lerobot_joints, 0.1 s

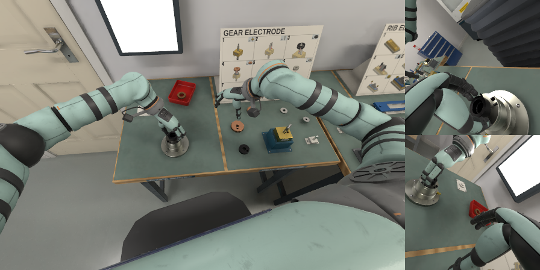R joints 24 62 -25 126 79 -78 40, 415 -223 973, 0 0 -100, 82 57 0, 76, tips 13 -5 105, 20 84 105, 5 84 106. L joints 70 25 -73 73 134 -84 -56, 416 -18 903, -2 0 -100, 65 76 -1, 41, tips 13 -13 104, 20 -66 106, 6 -66 106. Torso joints 312. Base. Head -17 56. Camera 92 -22 1425, 48 -16 -86, -30 -96 2
{"right_j1.pos": 24.2, "right_j2.pos": 62.4, "right_j3.pos": -25.2, "right_j4.pos": 126.0, "right_j5.pos": 79.1, "right_j6.pos": -78.4, "right_j7.pos": 39.6, "right_grip.pos": 95, "right_thumb_x.pos": 12.9, "right_thumb_y.pos": -5.1, "right_thumb_z.pos": 104.8, "right_index_x.pos": 20.5, "right_index_y.pos": 83.9, "right_index_z.pos": 105.3, "right_middle_x.pos": 5.3, "right_middle_y.pos": 84.0, "right_middle_z.pos": 105.7, "left_j1.pos": 69.6, "left_j2.pos": 25.3, "left_j3.pos": -72.7, "left_j4.pos": 73.0, "left_j5.pos": 133.8, "left_j6.pos": -83.6, "left_j7.pos": -55.6, "left_grip.pos": 51, "left_thumb_x.pos": 12.8, "left_thumb_y.pos": -12.7, "left_thumb_z.pos": 104.3, "left_index_x.pos": 19.6, "left_index_y.pos": -66.0, "left_index_z.pos": 105.6, "left_middle_x.pos": 5.8, "left_middle_y.pos": -66.2, "left_middle_z.pos": 105.7, "t1.pos": 312.0, "forward.pos": 0.0, "left.pos": 0.0, "turn_left.pos": 0.0, "pan.pos": -17.2, "tilt.pos": 56.0}

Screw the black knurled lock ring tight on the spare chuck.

{"right_j1.pos": 24.2, "right_j2.pos": 62.4, "right_j3.pos": -25.2, "right_j4.pos": 125.9, "right_j5.pos": 79.1, "right_j6.pos": -78.4, "right_j7.pos": 39.5, "right_grip.pos": 95, "right_thumb_x.pos": 12.9, "right_thumb_y.pos": -5.2, "right_thumb_z.pos": 104.8, "right_index_x.pos": 20.4, "right_index_y.pos": 83.9, "right_index_z.pos": 105.3, "right_middle_x.pos": 5.2, "right_middle_y.pos": 84.6, "right_middle_z.pos": 105.6, "left_j1.pos": 66.8, "left_j2.pos": 34.1, "left_j3.pos": -74.7, "left_j4.pos": 88.6, "left_j5.pos": 113.7, "left_j6.pos": -58.6, "left_j7.pos": -30.7, "left_grip.pos": 51, "left_thumb_x.pos": 12.5, "left_thumb_y.pos": -12.8, "left_thumb_z.pos": 104.3, "left_index_x.pos": 19.6, "left_index_y.pos": -65.8, "left_index_z.pos": 105.6, "left_middle_x.pos": 5.7, "left_middle_y.pos": -65.7, "left_middle_z.pos": 105.6, "t1.pos": 312.0, "forward.pos": 0.0, "left.pos": -0.1, "turn_left.pos": 0.0, "pan.pos": -17.1, "tilt.pos": 56.0}
